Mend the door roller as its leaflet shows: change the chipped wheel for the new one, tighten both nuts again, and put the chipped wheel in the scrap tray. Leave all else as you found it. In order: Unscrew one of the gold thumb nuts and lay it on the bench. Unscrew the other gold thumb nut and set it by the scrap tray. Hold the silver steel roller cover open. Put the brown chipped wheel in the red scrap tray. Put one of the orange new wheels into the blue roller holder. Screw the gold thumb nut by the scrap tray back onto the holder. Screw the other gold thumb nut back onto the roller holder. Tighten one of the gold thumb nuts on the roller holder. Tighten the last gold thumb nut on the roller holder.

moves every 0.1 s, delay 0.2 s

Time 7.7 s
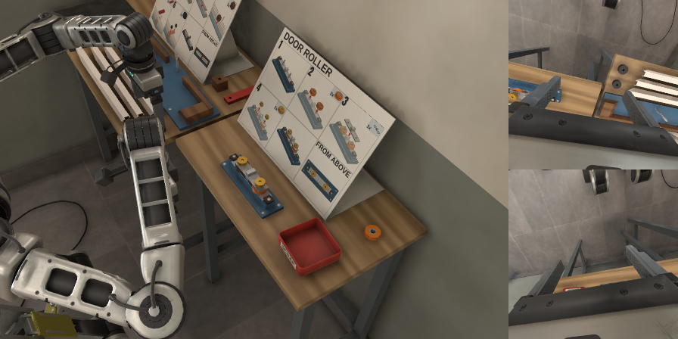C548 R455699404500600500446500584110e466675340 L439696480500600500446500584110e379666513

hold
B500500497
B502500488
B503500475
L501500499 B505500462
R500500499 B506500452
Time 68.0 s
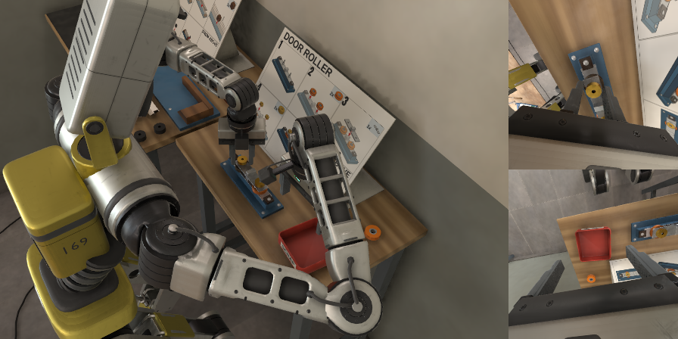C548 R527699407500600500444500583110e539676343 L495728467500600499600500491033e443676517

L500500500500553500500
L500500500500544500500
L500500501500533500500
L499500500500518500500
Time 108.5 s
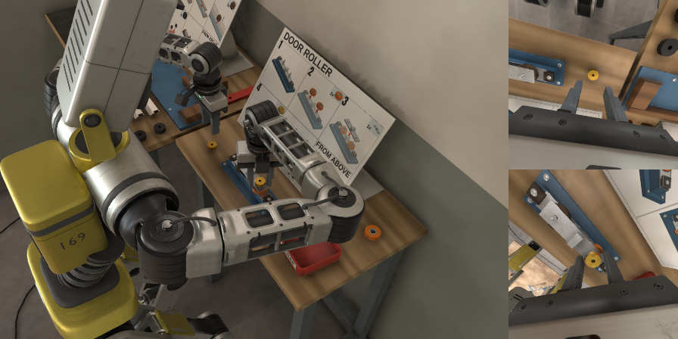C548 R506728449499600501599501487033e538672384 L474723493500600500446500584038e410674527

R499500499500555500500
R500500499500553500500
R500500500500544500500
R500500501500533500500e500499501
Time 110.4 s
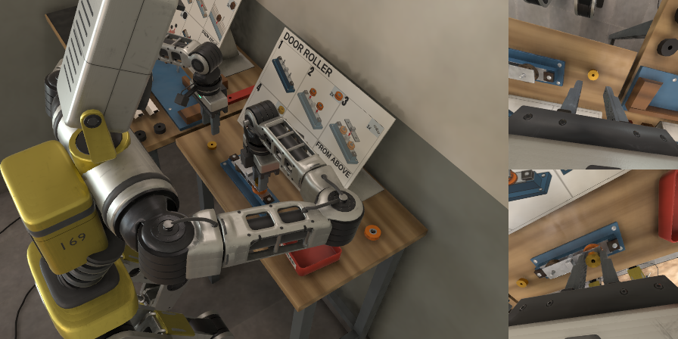C548 R506728449500600501548501412024e538673384 L474723493500600500446500584038e410675527

R500497500500445500500
R500497500500445500500
R500498499500445500500
R500498499500445499500
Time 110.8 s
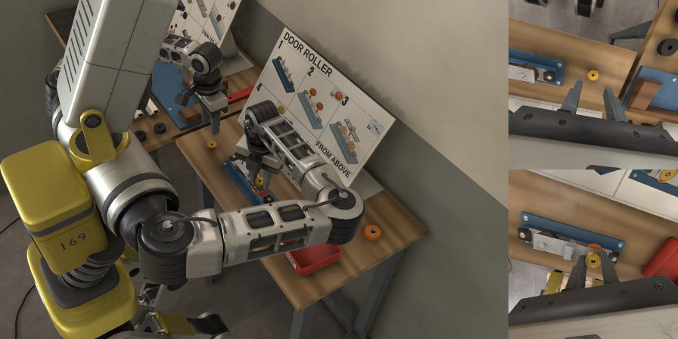C548 R506728449499600500596501471024e538672384 L474723493500600500446500584038e410675527

R500498500500445499500
R500498500500445500500
R500498500500445500500
R500498500500445500500
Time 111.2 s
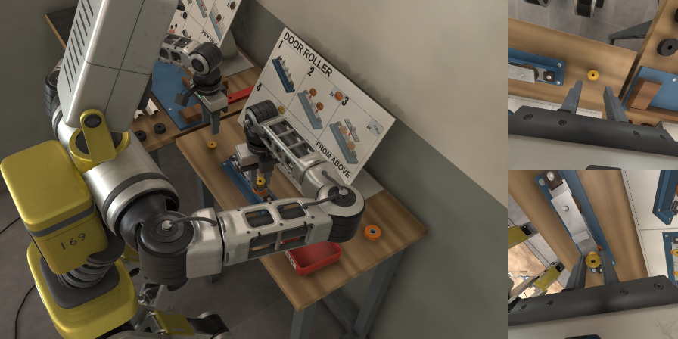C548 R506728449500600500586500551024e538670385 L474723493500600500446500584038e410675527

R499498500500445500500
R499498500500446500500
R500498500500445500500
R500498500501445500500
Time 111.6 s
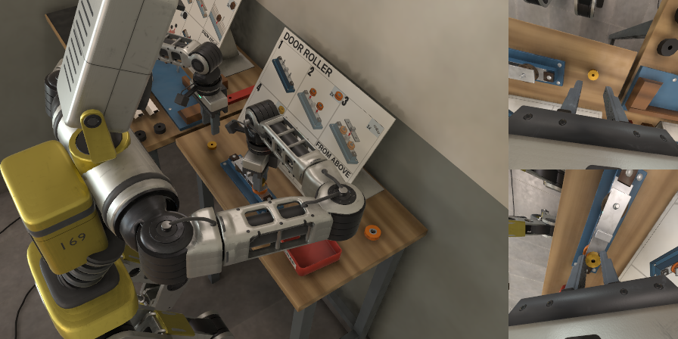C548 R506728449500600500530500595024e538670385 L474723493500600500446500584038e410675527

R500499500500445500500
R500499499500445500500
R500499499500445500500
R500499499500451500500e500494500
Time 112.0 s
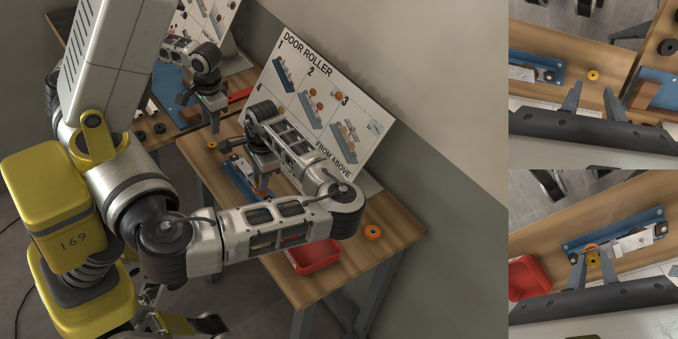C548 R506728450500600500441500581024e538668385 L474723493500600500446500584038e410675527

R500499499500461500500
R500499499500475500500
R500499499500489500500
hold
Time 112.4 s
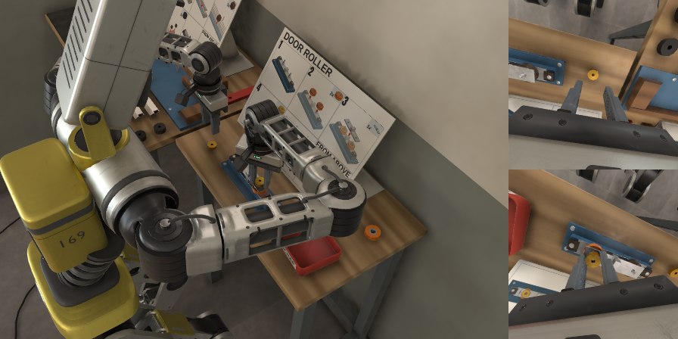C548 R506728450499600500405499532024e538667385 L474723493500600500446500584038e410674527

hold
R500499499500500500515
R500500499500502500509
R500500500500513500500
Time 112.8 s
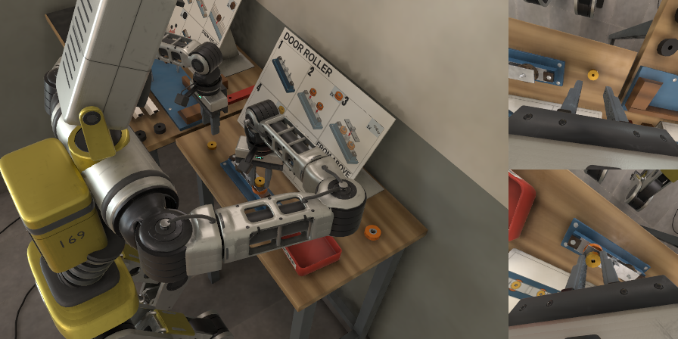C548 R506728450499600500402499522024e538667385 L474723493500600500446500584038e410674527

R500501500500526500500
R500501500500540500500
R500500500500550500500
R500500500500554500500
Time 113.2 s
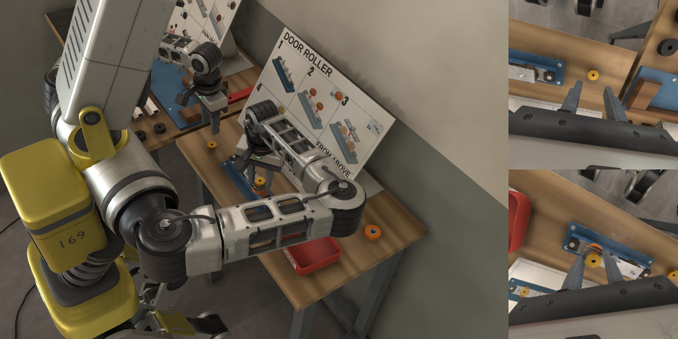C548 R506728450500600500409499541033e538667385 L474723493500600500446500584038e410674527

R499500500500555500500
R499500500500555501500
R500499500500554501500
R501500500499555500500
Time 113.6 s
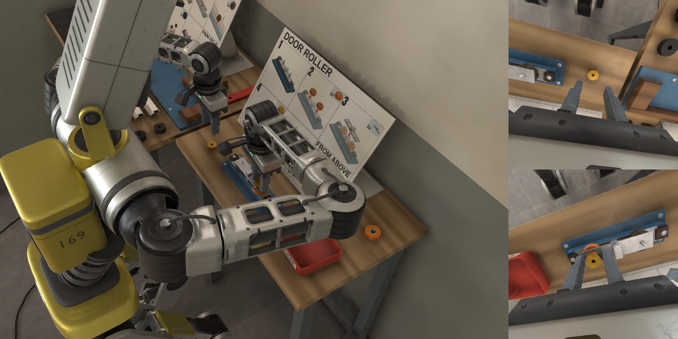C548 R506728450500600501474499597033e538669385 L474723493500600500446500584038e410674527

R500501500499555500500
R500501500500555500500
R501500500500555500500
R500500500500554500500
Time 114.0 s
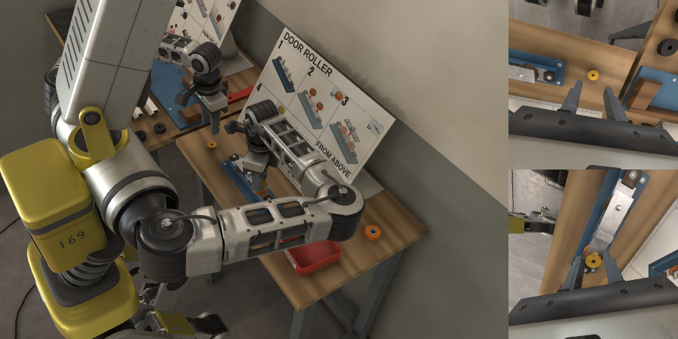C548 R506728449500600500554500584033e538671385 L474723493500600500446500584038e410674527

R500500500500554500500
R500500500500555500500e500501499
R500500500500555500500
R500500500500555500500
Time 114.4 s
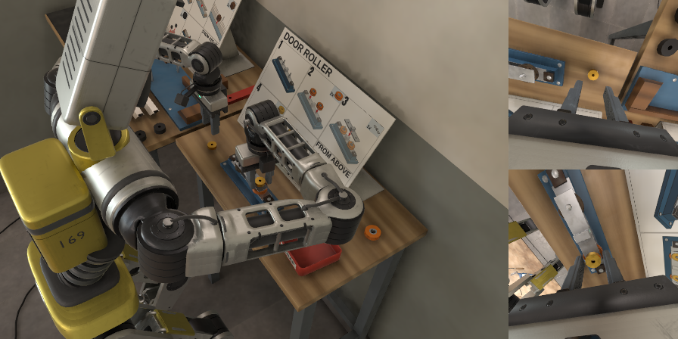C548 R506728449500600500598500517033e538672384 L474723493500600500446500584038e410674527

R500500500500555500500
R500500500500554500500
R500500501500553500500
R500500500500545500500
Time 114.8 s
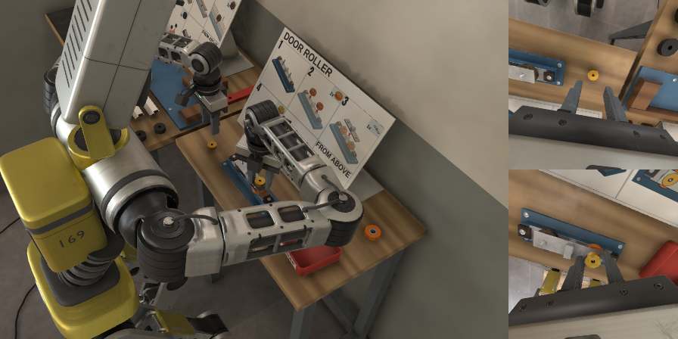C548 R506728449500600501579500439033e537675384 L474723493500600500446500584038e410673527

R500500500500533500500
R500500500500518500500
hold
hold
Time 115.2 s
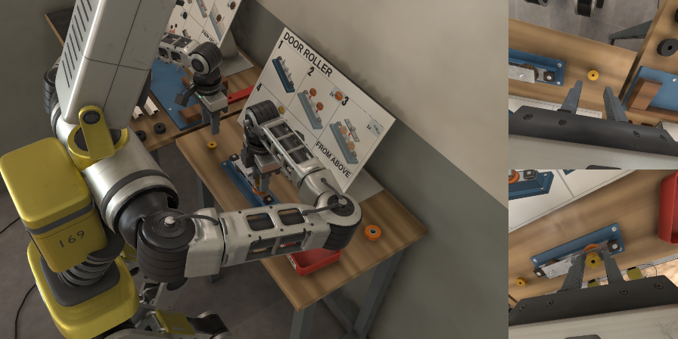C548 R506728450500600501531501405033e537676384 L474723493500600500446500584038e410673527

R500500500500500500487
hold
hold
hold
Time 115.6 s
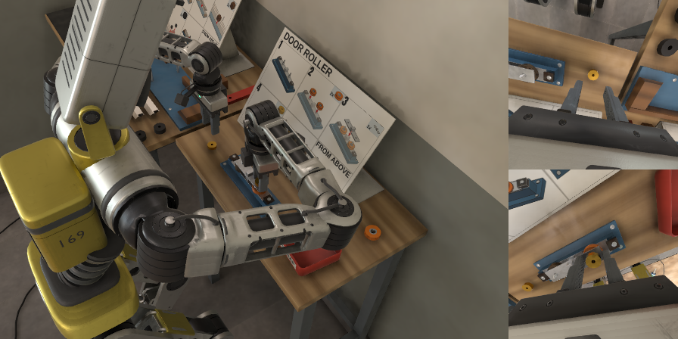C548 R506728450500600501529501404024e537676384 L474723493500600500446500584038e410673527

R500499500500500500495
R500498500
R500497500500497500500
R500497500500487500500
R500497500500474500500
R500497499500461500500
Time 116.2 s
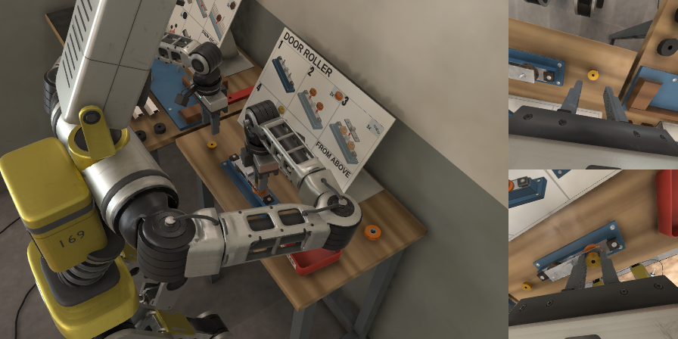C548 R506728450500600501537501407024e537676384 L474723493500600500446500584038e410673527

R500497499500451500500
R500497499500446500500
R500497500500445500500
R500497499500445500500
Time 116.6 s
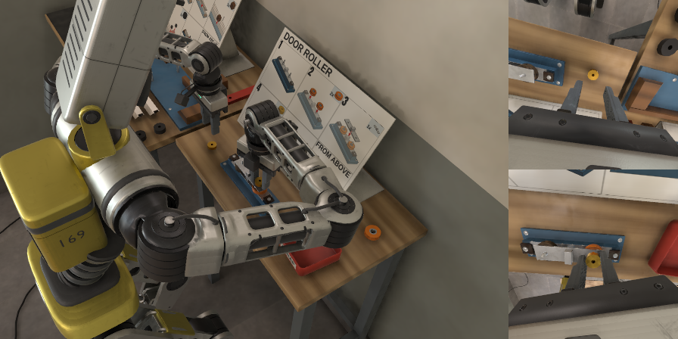C548 R506728450500600501588501452024e537674384 L474723493500600500446500584038e410673527

R500497499500445499500
R500497499500445499500
R500498499500445500500
R500498499500445500500
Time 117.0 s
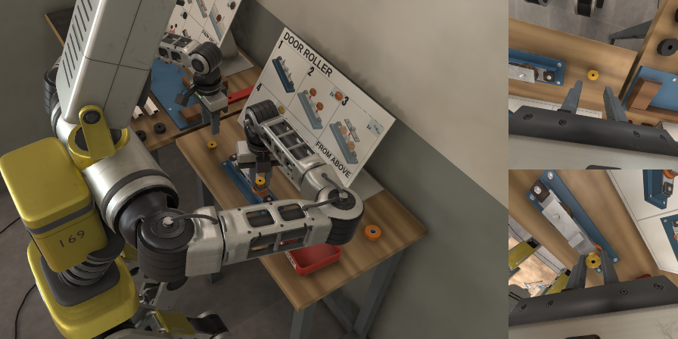C548 R506728450500600501594500533024e538672384 L474723493500600500446500584038e410673527

R500498499500446500500
R500498499500446500500
R500498499500445500500
R501498499500445500500
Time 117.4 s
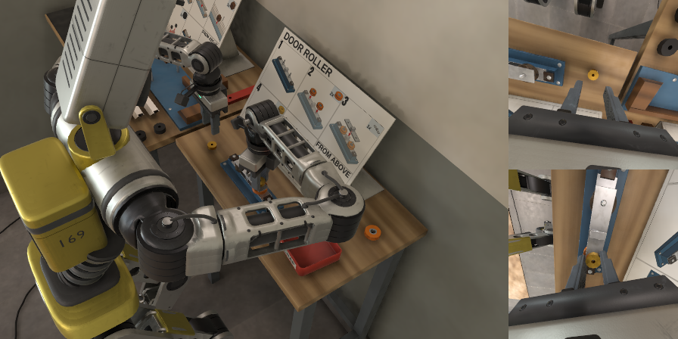C548 R506728450499600500550500587024e538671384 L474723493500600500446500584038e410673527

R501498500500445499500
R501498500501445499500
R501498500501445500500
R501498500500445500500
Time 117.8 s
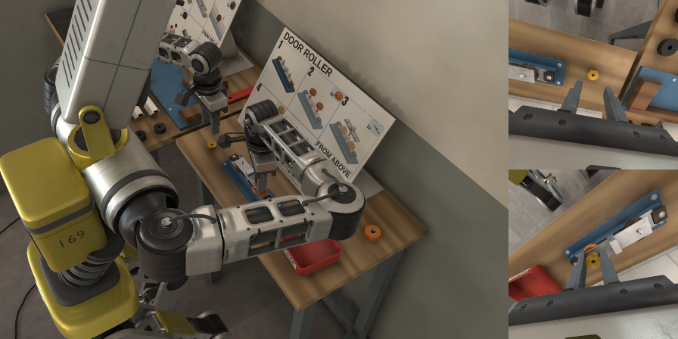C548 R506728450500600500469500595024e538669385 L474723493500600500446500584038e410673527

R500499500500447500500
R500499500500456500500
R501499500500467500500
R501499500500482500500
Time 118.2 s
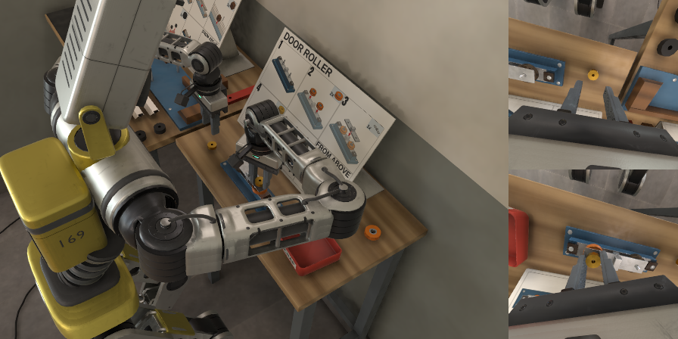C548 R506728450499600500407499538024e538668385 L474723493500600500446500584038e410673527

R500499500500494500500
hold
hold
R500499501500500500515
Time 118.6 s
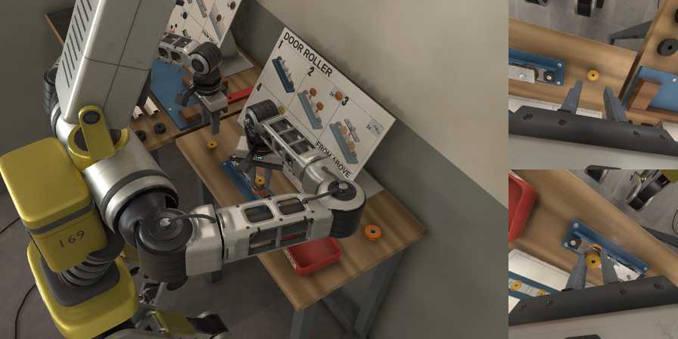C548 R506728450499600500402499522024e538668385 L474723493500600500446500584038e410673527

R500500501500502500509
R500500501500513500500
R500501499500526500500
R500500499500540500500
R500500500500550500500
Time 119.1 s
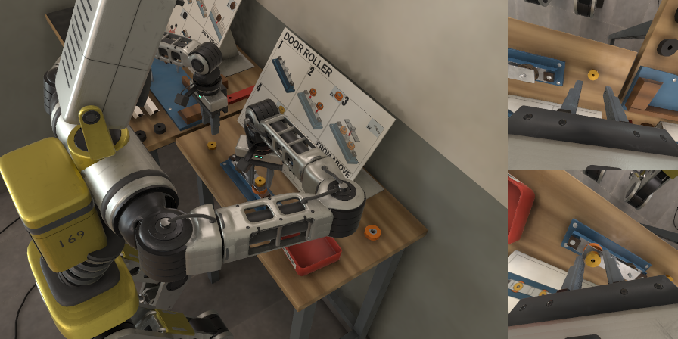C548 R506728450500600500406500535033e538668385 L474723493500600500446500584038e410673527

R500500500500553500500e500500500
R500500500500554500500
R500500500500555500500
R500500500500555500500
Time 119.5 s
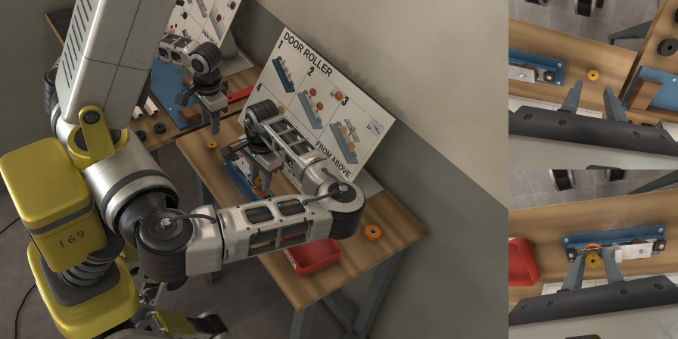C548 R506728450500600500446500584033e538668385 L474723493500600500446500584038e410673527

R500500500500555500500
R500500500500555500500
R500500500500555500500
R500500500500555501500
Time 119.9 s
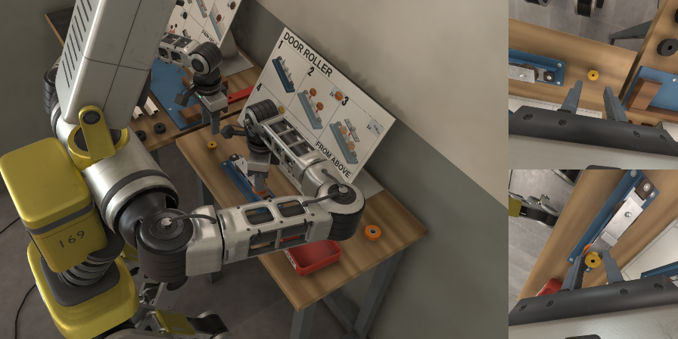C548 R506728450500600500525500597033e538670385 L474723493500600500446500584038e410673527

R499500500500554501500
R500501500500554500500
R500500500500555500500
R500500500500555500500e500501500
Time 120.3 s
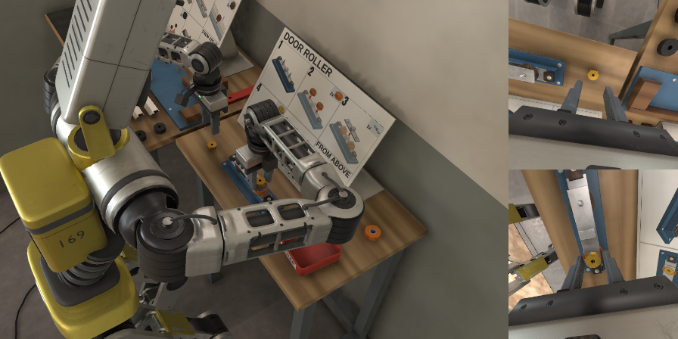C548 R506728449499600500593501537033e538673384 L474723493500600500446500584038e410673527

R500500500500555500500
R499500500500555500500
R500500499499554500500
R500500500499553500500
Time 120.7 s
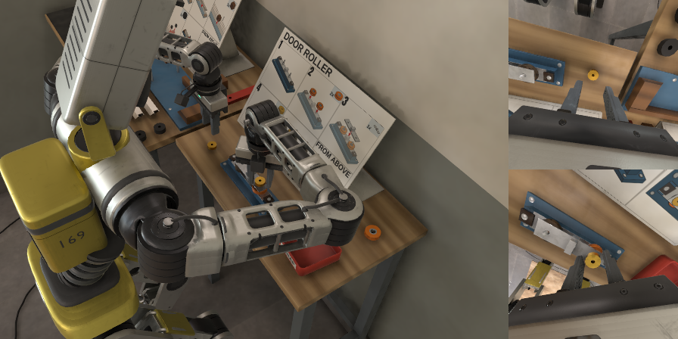C548 R506728450500600501590501456033e537674384 L474723493500600500446500584038e410674527

R500500500500545500500
R500500500500533500500
R500500500500518500500
hold
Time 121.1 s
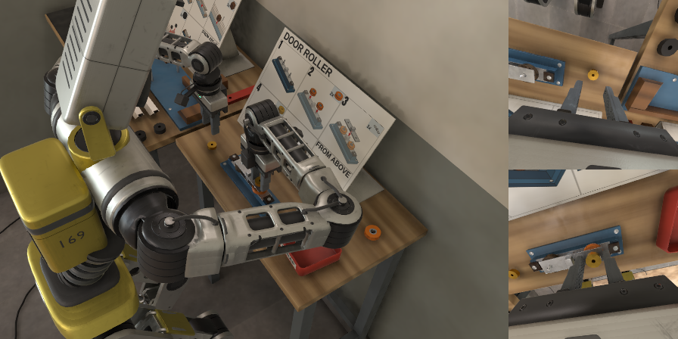C548 R506728449500600500544500410033e537676384 L474723493500600500446500584038e410674527

hold
R500499500500500500487
hold
hold
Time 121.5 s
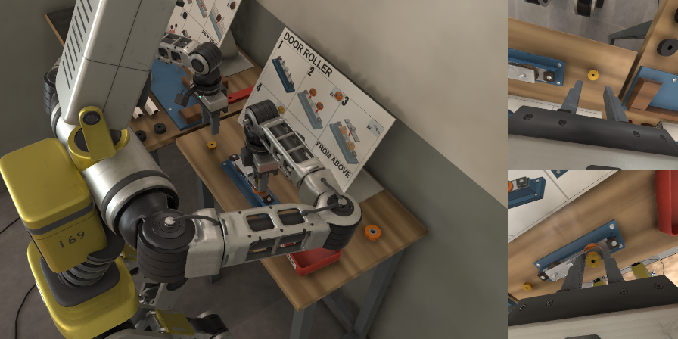C548 R506728449500600500529500404033e537676384 L474723493500600500446500584038e410674527

hold
R500499500500500500495
hold
R500498500500497500500
R500497500500487500500
R500497500500474500500
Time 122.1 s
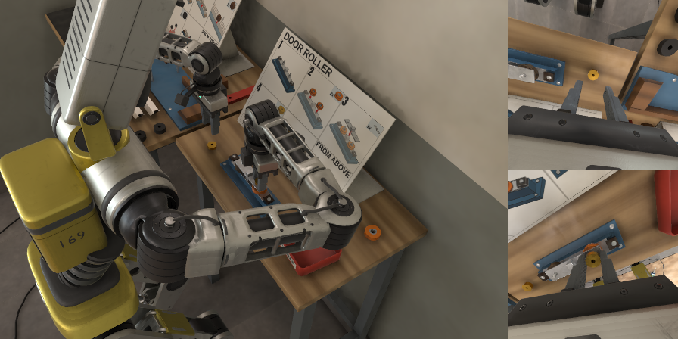C548 R506728449500600500531500405024e537676384 L474723493500600500446500584038e410674527

R500498500500461500500
R500498500500451500500
R500498500500446500500
R500498500500445500500
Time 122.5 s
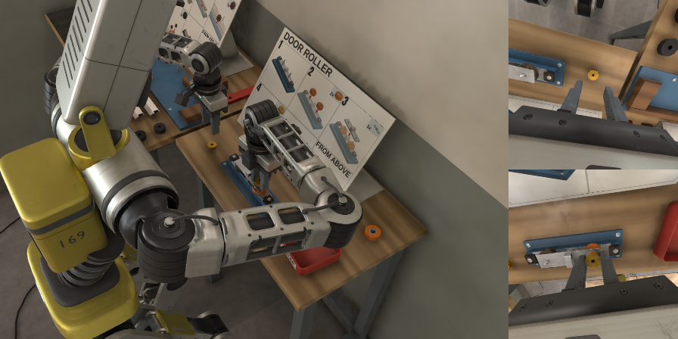C548 R506728449500600500576500435024e537675384 L474723493500600500446500584038e410674527

R500498500501445500500
R500498500501445500500
R500498500500445500500
R500498500500445500500
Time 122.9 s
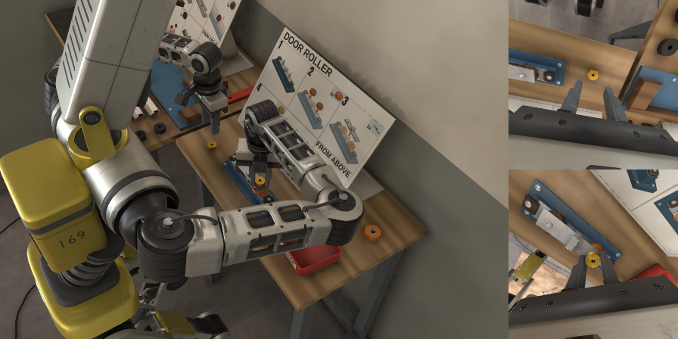C548 R506728449500600501599500513024e538673384 L474723493500600500446500584038e410674527

R500498501500445500500
R500498501500446500500
R500498501501446500500
R500498500501445500500
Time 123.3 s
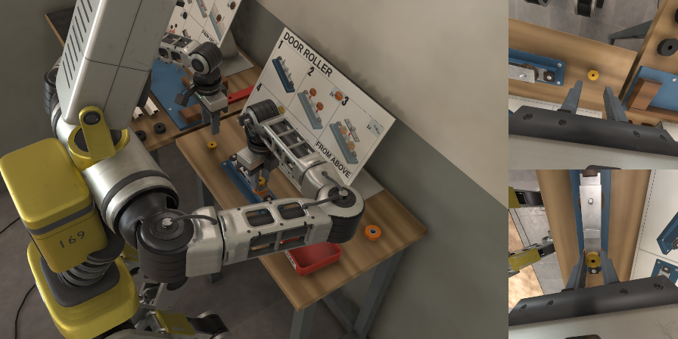C548 R506728449500600500558500581024e538671385 L474723493500600500446500584038e410674527

R500498500501445500500
R500498500500445500500
R500498500500445500500
R500498500501445500500
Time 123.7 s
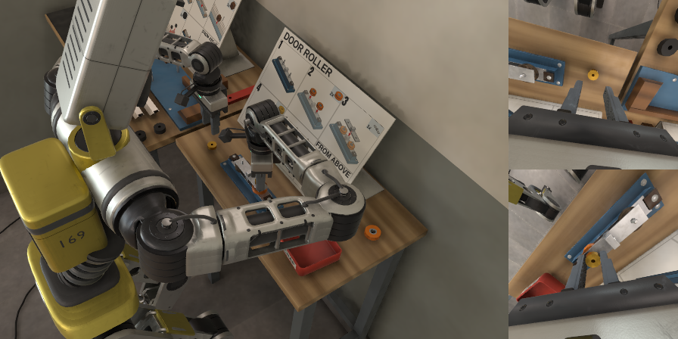C548 R506728450499600500479500598024e538669385 L474723493500600500446500584038e410674527

R500498499501445500500
R500498499500447499500
R500498499500456499500
R500499499500467500500
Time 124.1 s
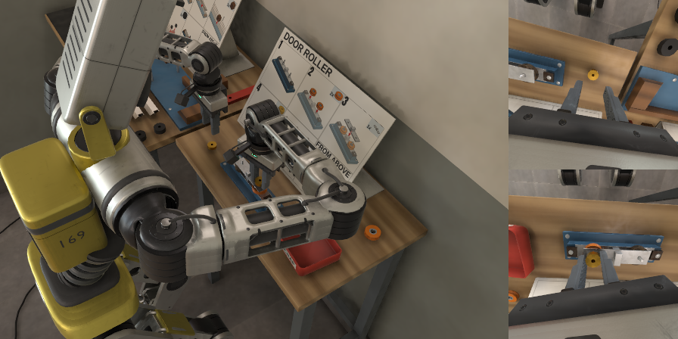C548 R506728450499600501419499559024e538669384 L474723493500600500446500584038e410674527

R500499499500482500500
R500499499500494500500
hold
hold
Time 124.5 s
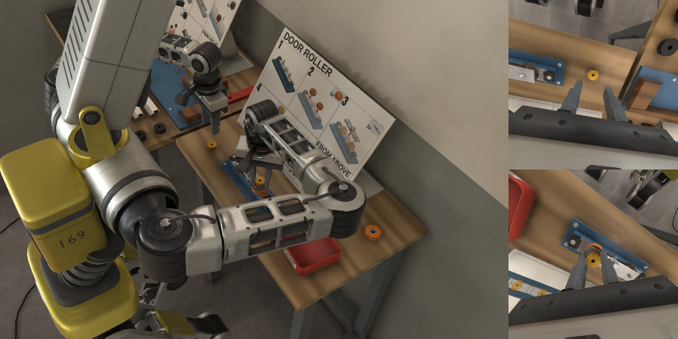C548 R506727450500600501402499522024e538668384 L474723493500600500446500584038e410674527

hold
R500499500
R500498500
R499496500
R499495500
R500495500
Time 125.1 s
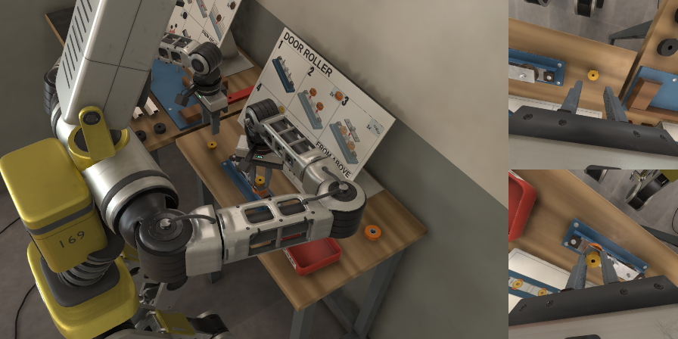C548 R506727450499600500403499522024e538667385 L474723493500600500446500584038e410674527

R501494500
R501494500
R500494500
R500496500
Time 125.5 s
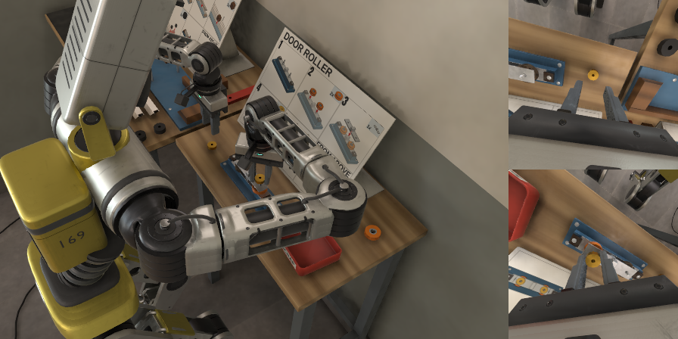C548 R506724450500600501403499522024e538666384 L474723493500600500446500584038e410674527

R500498500
hold
hold
R501500499
